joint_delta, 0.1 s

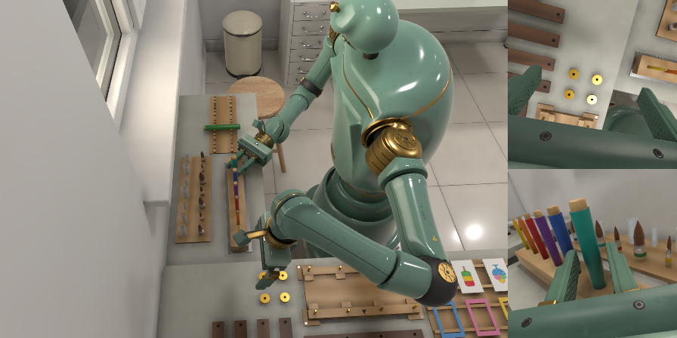R joints 24 19 -54 112 -24 -19 -129, 489 66 814, 71 71 0, 71 -71 0, 31. L joints 121 91 -86 120 -126 113 -8, 445 443 982, 31 0 -95, 1 -100 0, 110. Torso joints 203. Base. Camera 483 788 1809, -4 -58 -81, -100 7 0

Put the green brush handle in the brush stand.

R482518504525495500502499 L500500500501500501500500 B500500500
